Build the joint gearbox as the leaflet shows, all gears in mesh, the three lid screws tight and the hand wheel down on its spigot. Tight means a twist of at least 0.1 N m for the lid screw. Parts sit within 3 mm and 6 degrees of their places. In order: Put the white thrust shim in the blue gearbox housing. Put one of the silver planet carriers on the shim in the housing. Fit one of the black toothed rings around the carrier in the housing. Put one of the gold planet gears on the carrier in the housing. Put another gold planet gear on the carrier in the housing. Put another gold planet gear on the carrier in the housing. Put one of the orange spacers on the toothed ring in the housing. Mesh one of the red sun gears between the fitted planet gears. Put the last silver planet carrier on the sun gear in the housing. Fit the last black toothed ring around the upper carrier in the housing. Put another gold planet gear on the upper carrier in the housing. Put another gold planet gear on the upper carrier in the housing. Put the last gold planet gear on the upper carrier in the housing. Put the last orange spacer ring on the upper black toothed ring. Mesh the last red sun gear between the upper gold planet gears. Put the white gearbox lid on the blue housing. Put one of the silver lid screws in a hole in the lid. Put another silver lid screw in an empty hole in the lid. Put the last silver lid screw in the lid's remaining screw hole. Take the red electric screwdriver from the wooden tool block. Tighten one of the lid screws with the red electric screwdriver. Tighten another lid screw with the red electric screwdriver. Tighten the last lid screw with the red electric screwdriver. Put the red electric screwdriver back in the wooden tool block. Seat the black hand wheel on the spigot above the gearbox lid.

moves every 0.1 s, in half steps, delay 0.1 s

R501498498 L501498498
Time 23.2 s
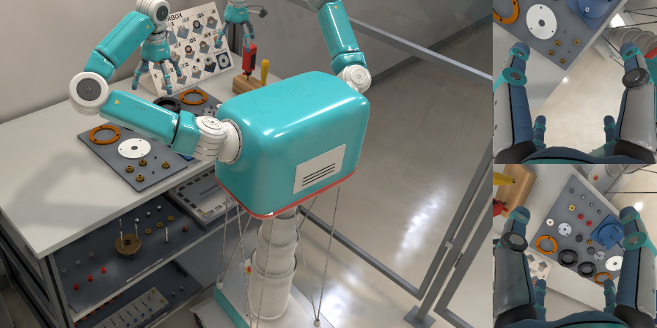C540 R505689635500600500419500441126t500427623i572500623m500572623r428500623e576648646 L449690565500600500581500559126t500573623i573500623m500427623r427500623e415671511

B497500497
B488500488
B476501474
R509492491 L508494493 B465500462
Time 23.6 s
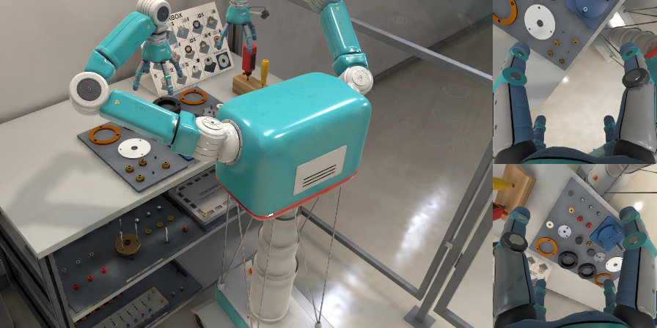C540 R511689632500600500417500444126t500427623i572500623m500572623r428500623e582648640 L452690565500600500583500556126t500573623i573500623m500427623r427500623e417671511

R508494493 L507494494 B456500452
B448500439
R502498501 L502498501 B442499431
B438499423
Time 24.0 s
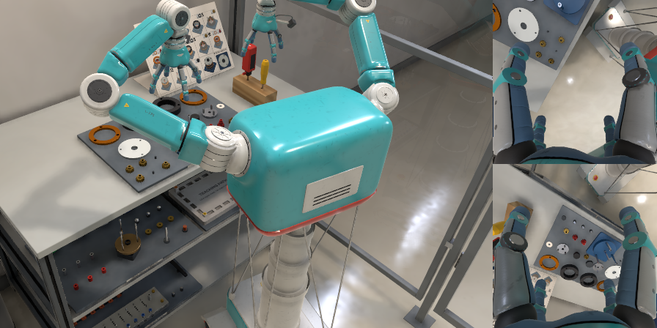C540 R534689617500600500411500455126t500427623i572500623m500572623r428500623e606648616 L468690557500600500589500545126t500573623i573500623m500427623r427500623e425671509

R502496496 B437499415
B438498411
R501498503 L501498503 B441498410
B448497415
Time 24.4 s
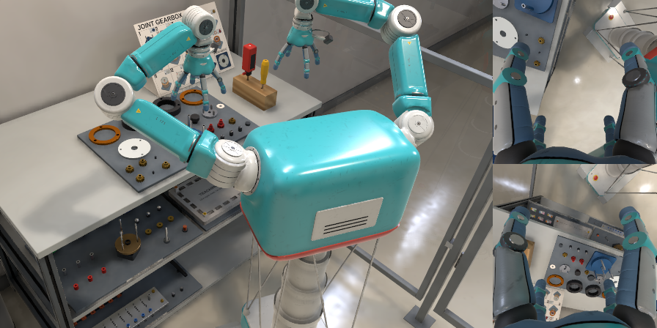C540 R561689594500600500404500471126t500427623i572500623m500572623r428500623e631648581 L485690547500600500596500529126t500573623i573500623m500427623r427500623e435671508

B457496423
B466495432
B477495443
R496498503 L496498503 B489494457
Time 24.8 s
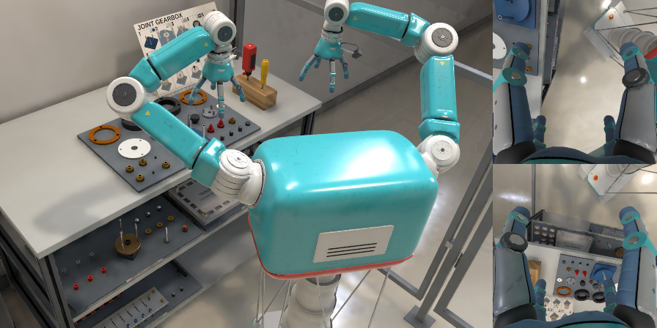C540 R577689579500600500401500483126t500427623i572500623m500572623r428500623e645648558 L496690542500600500599500517126t500573623i573500623m500427623r427500623e441671510

L496498503 B493494476
R497500505 B487494500
L495496491 B476494516
B465496519
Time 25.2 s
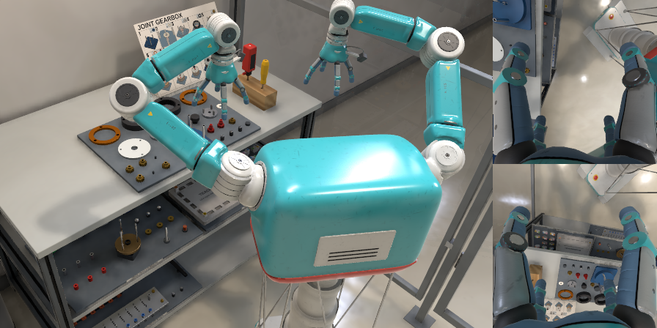C540 R575689574500600499402500480126t500427623i572500623m500572623r428500623e645648554 L495690535500600499598500520126t500573623i573500623m500427623r427500623e442671499

B456498525
R503498499 B448498538
L498500499 B442499549
R498496495 B439501554
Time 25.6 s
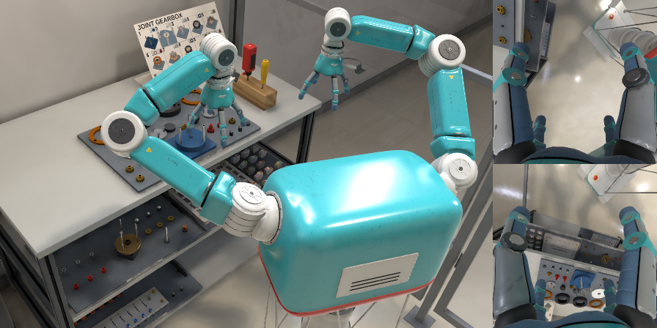C540 R570689550500600500405500468126t500427623i572500623m500572623r428500623e641648540 L495690501500600500595500532126t500573623i573500623m500427623r427500623e447671460

R502494496 B438502561
B440503568
L497498501 B443504570
B449504568
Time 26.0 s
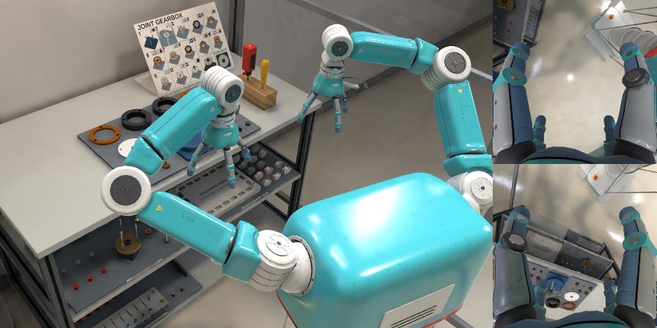C540 R566689523500600500411500455126t500427623i572500623m500572623r428500623e638648523 L500690463500600500589500545126t500573623i573500623m500427623r427500623e458671416

B458505564
B468506560
B478506551
B489506539
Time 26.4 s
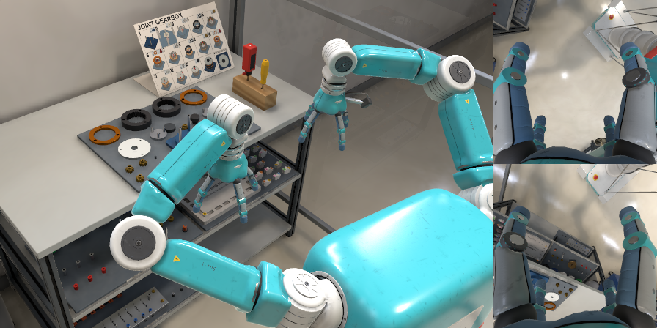C540 R563689507500600500416500446126t500427623i572500623m500572623r428500623e634648514 L503690440500600500584500554126t500573623i573500623m500427623r427500623e466671389

hold
L499498506
R504498502
hold
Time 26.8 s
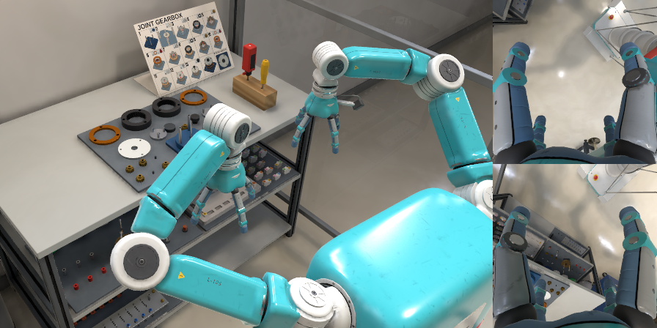C540 R560689506500600500418500442126t500427623i572500623m500572623r428500623e631648515 L502690437500600500582500558126t500573623i573500623m500427623r427500623e468671383

hold
hold
hold
hold
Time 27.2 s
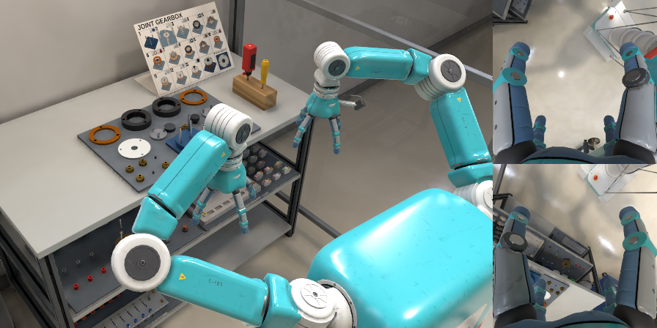C540 R560689505500600500418500442126t500427623i572500623m500572623r428500623e631648515 L503690437500600500582500558126t500573623i573500623m500427623r427500623e468671383

hold
B500500500
B504500503
R500498500 L500498500 B511500509
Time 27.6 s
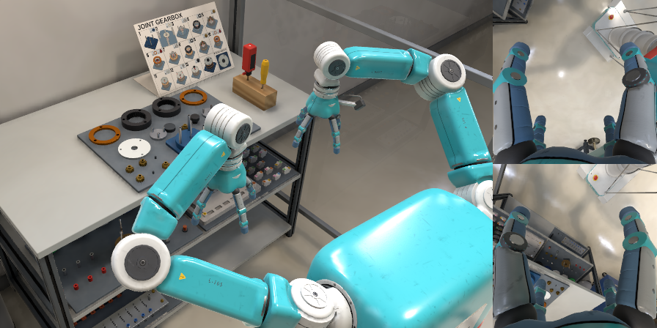C540 R560689505500600500419500442126t500427623i572500623m500572623r428500623e630648516 L502690436500600500581500558126t500573623i573500623m500427623r427500623e468671383

B519501513
B527501515
B535501518
B543502525
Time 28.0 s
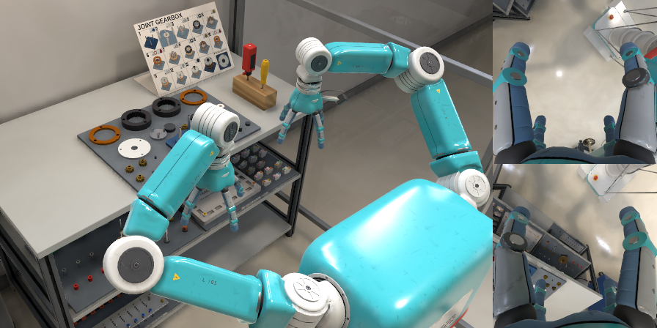C540 R546689512500600500423500436126t500427623i572500623m500572623r428500623e615648527 L494690439500600500577500564126t500573623i573500623m500427623r427500623e463671383

B550503531
B555503533
B560504536
R500498500 B565505539
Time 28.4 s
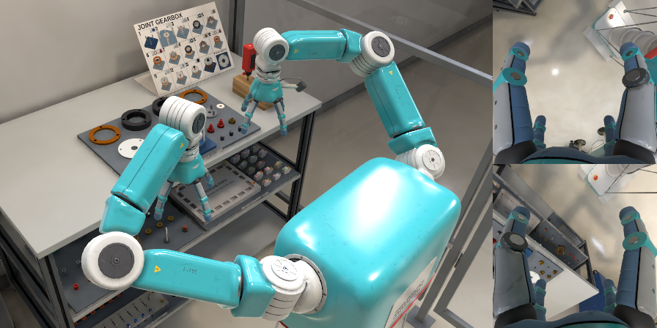C540 R518689522500600500432500426126t500427623i572500623m500572623r428500623e585648547 L477690443500600500567500574126t500573623i573500623m500427623r427500623e454671384

B567506539
B568507539
R501496498 L502496496 B569508536
B568509532
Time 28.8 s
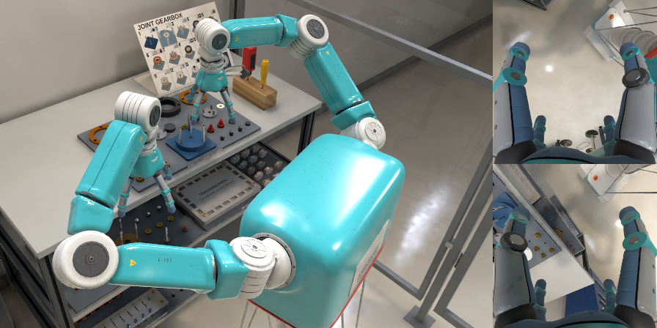C540 R481689530500600500446500416126t500427623i572500623m500572623r428500623e542648566 L454690445500600500554500584126t500573623i573500623m500427623r427500623e442671382

B566510529
B563510526
B559511522
B554512518
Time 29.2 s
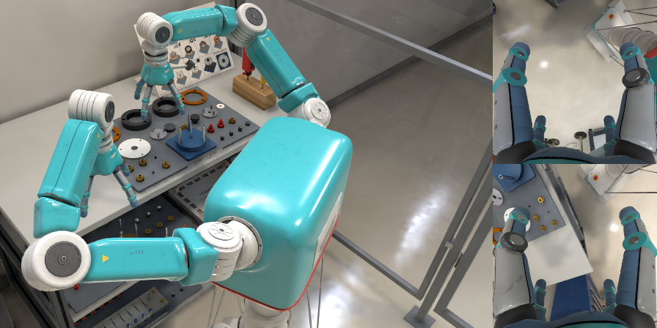C540 R447689533500600500459500409126t500427623i572500623m500572623r428500623e503648578 L433690445500600500541500591126t500573623i573500623m500427623r427500623e431671381

R504496500 L503498499 B549513514
B543513509
B536514503
B528515496
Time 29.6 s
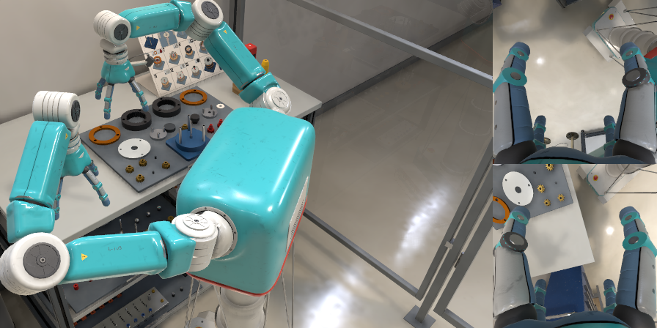C540 R425689533500600500469500405126t500427623i572500623m500572623r428500623e477648582 L420690443500600500531500595126t500573623i573500623m500427623r427500623e424671379

B520515489
B512516483
L504496500
hold
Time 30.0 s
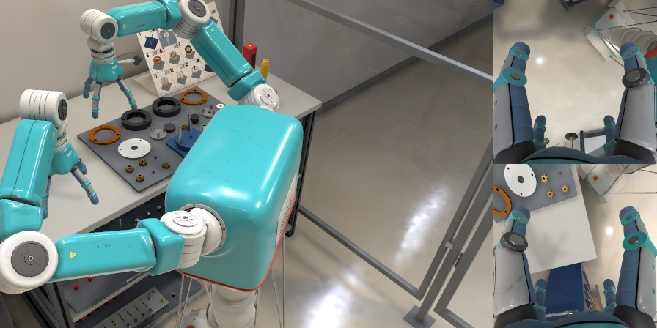C540 R422689535500600500467500405126t500427623i572500623m500572623r428500623e474648584 L415690445500600500532500595126t500573623i573500623m500427623r427500623e419671382

hold
hold
hold
hold
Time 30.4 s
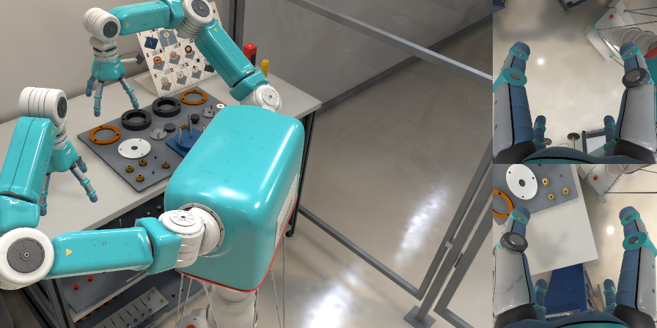C540 R423689535500600500467500406126t500427623i572500623m500572623r428500623e474648584 L415690446500600500533500594126t500573623i573500623m500427623r427500623e418671382

Ri501500500r499500500 B500500500
Ri506500497r494500497
Ri512500494r488500494
R501496498i515500491r485500491
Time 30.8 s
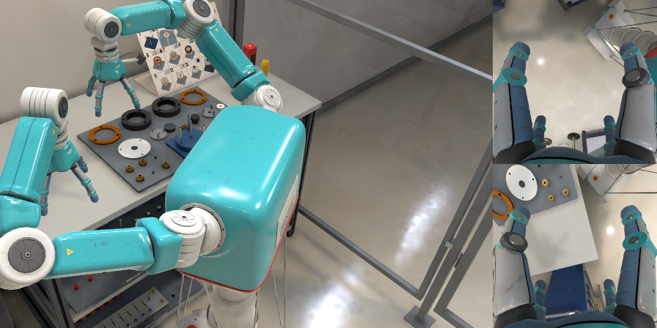C540 R424689535500600500467500406126t500427623i577500621m500572623r423500621e475648584 L416690446500600500533500594126t500573623i573500623m500427623r427500623e418671382

Ri515500491r485500491 L498498499
Ri512500491r488500491
Ri509500493r491500493
hold
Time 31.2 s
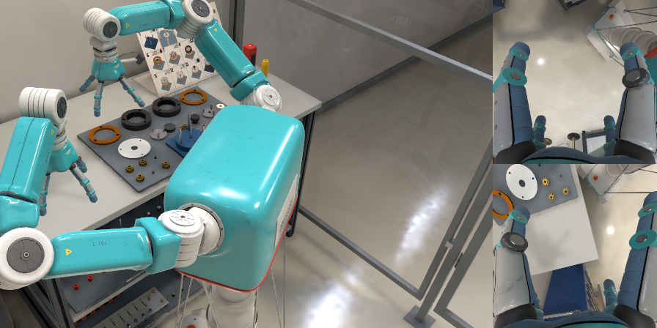C540 R423689535500600500467500406126t500427623i593500612m500572623r407500612e474648584 L415690446500600500533500594126t500573623i573500623m500427623r427500623e418671382

Ri502500498
R506492507500498500500t500507500i503500497m500494500
R519476529500494500500t500512500m500488500
R533468556500490500500t500511500m500489500e545482537
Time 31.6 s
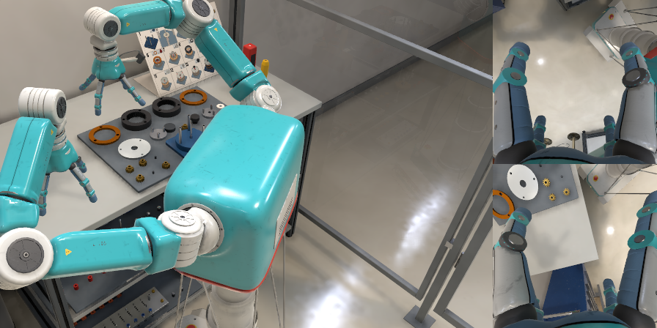C540 R424687538500600500469500405119t500434624i593500612m500566624r406500611e476648586 L415690445500600500533500594126t500573623i573500623m500427623r427500623e418671382

R545478577500488500500t500509499m500490499e563486554
R552490591500488500500t500507500m500490500e567502569
R556498597500488500500t500505500m500489500
R555500599500488500500t500505500m500488500
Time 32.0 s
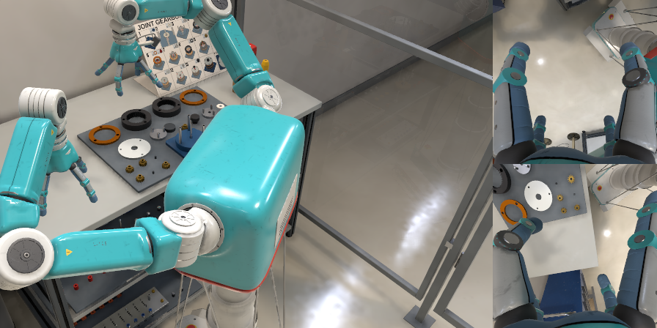C540 R434685557500600500478500403096t500444623i593500612m500553623r406500611e490647600 L415690446500600500533500594126t500573623i573500623m500427623r427500623e418671382

R555498599500488500500t500506500m500489499
R556494597502488501500t500507500m500489496 L502496501
R554494596503488499500t500508500m500488492
R551496597501488498500t500508500m500487489
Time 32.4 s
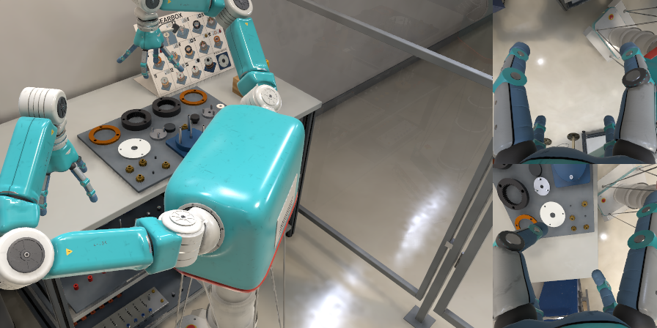C540 R446685579499600500487500401074t500452623i593500612m500539620r406500610e506654613 L415690446500600500533500594126t500573623i573500623m500427623r427500623e418671382

R552498595500488500500t500508497m500489491
R555500595500488500500t500508494m500496495
R557496595501488498500t500510492m500497499
R557494595501488498500t500512491m500498500
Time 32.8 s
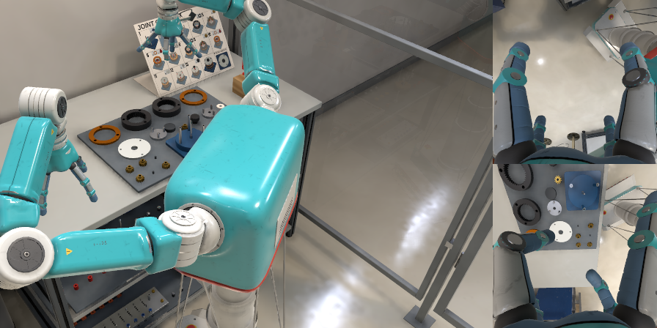C540 R458685601500600499496499400053t500463618i593500612m500530611r406500610e521661620 L415690446500600500533500594126t500573623i573500623m500427623r427500623e418671382

R556494593502488501500t500511496i503500497m500493498
R556496588502488501500t500497502i504500497m500499500e557518505
R555496586500490500500t500497500e556506498
R552496582500490500500t500500497e552500494
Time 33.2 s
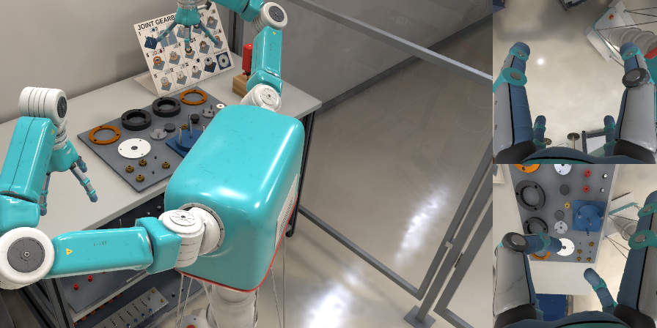C540 R470685621500600499505499400046t500467616i595500610m500526611r406500610e534665622 L415690446500600500533500594126t500573623i573500623m500427623r427500623e418671382

R548496580503488499500t500504495e539496492
R546496581503488499500t500504497i499500500m500494497e530496492
R546496586500490500500t500498501i500500499m500501500e523494493
R548494591500490500500t500501500i501500500m500497499e514494493
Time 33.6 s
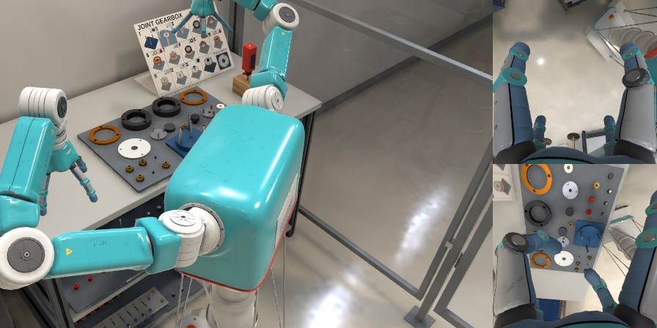C540 R480685640499600499514499401040t500471611i595500609m500525610r406500610e542664620 L415690446500600500533500594126t500573623i573500623m500427623r427500623e418671382

R548494596503488499500t500506497i499500502m500492496r501500500e504494495
R548496596503488499500t500510495i497500503m500486493r504500503e496494498
R547506587501488498500t500500501i501500500m500504501r498500498e492504503
R545520574501488498500t500496502m500509504r498500498e494518508
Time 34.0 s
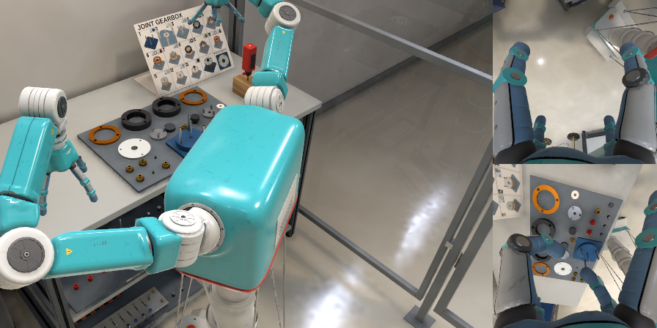C540 R491685660500600499523499403027t500477609i594500610m500517606r410500614e542664620 L415690446500600500533500594126t500573623i573500623m500427623r427500623e418671382

R528542549502490501500e505532513
R510562520502494501500e520544514
R503570504
R503568499r496500497
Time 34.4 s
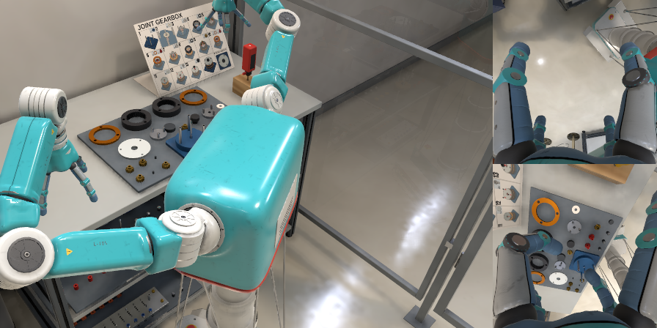C540 R494698667500600500527500404042t500472611i596500608m500527611r410500614e545672623 L415690446500600500533500594126t500573623i573500623m500427623r427500623e418671382

R501568498
R500568500
R503568499r497500497
R504566497r497500497
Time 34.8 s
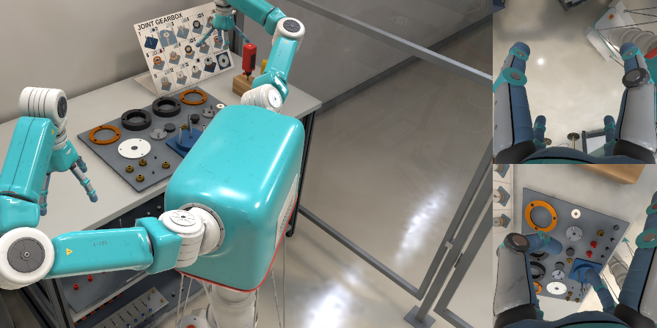C540 R494714667500600500527500404042t500472611i596500608m500527611r407500611e550678623 L415690446500600500533500594126t500573623i573500623m500427623r427500623e418671382

R502564496r497500497
R501566498
R502568501e508502497
R502570501e503496499
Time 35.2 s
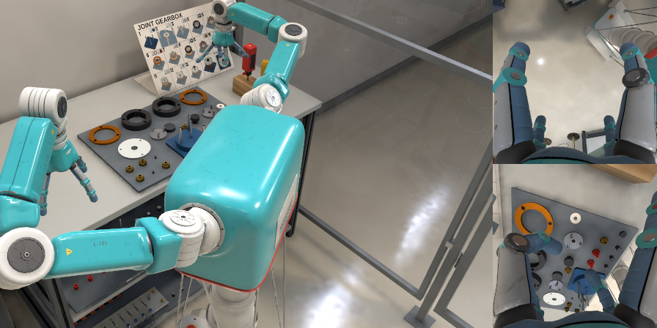C540 R494729667500600500527500404042t500472611i596500608m500527611r407500611e552680623 L415690446500600500533500594126t500573623i573500623m500427623r427500623e418671382

R500568500e498496499
R500566500
R500568500
R500568500
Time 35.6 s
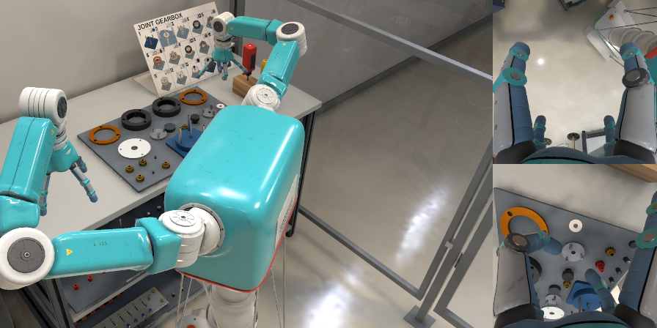C540 R494746667500600500527500404042t500472611i596500608m500527611r407500611e551680623 L415690446500600500533500594126t500573623i573500623m500427623r427500623e418671382

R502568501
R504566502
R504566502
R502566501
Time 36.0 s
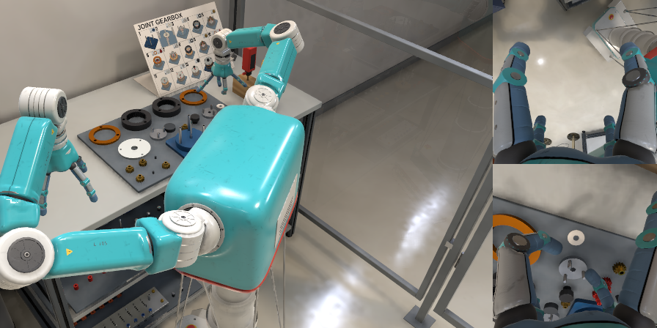C540 R495762667500600500527500404042t500472611i596500608m500527611r407500611e546680625 L415690446500600500533500594126t500573623i573500623m500427623r427500623e418671382

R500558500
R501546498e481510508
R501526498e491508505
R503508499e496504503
